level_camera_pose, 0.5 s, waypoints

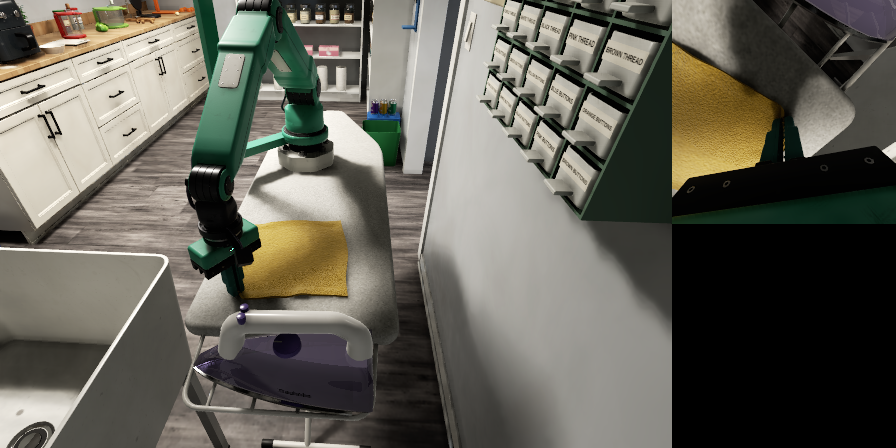R -187 493 481, 0 100 0, -65 0 -76, 4. Camera 1389, 0 59 81, 100 0 0
R453623370500600500435500424004

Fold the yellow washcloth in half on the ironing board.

R452614388500600500494500400004
